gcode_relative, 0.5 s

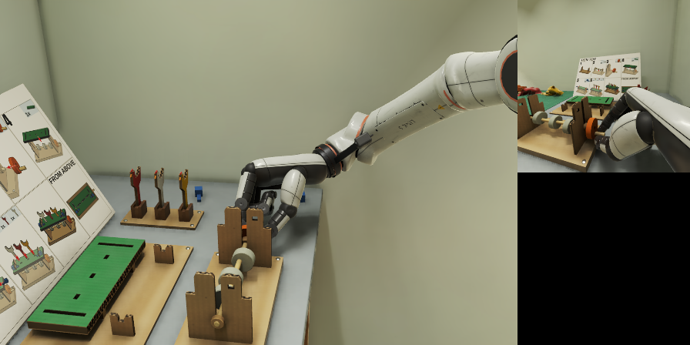R 565 -159 41, 16 71 -69, 94 10 32, 0, tips 21 52 176, 23 78 178, 9 64 89, -15 61 79, -31 59 72. Base. Camera 301 630 534, 27 -87 -41, -96 -29 -1

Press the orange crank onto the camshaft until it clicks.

G91 G1 X-0.6 Y1.5 Z-0.3
M100 (thumb) 1.1 0.8 0.5
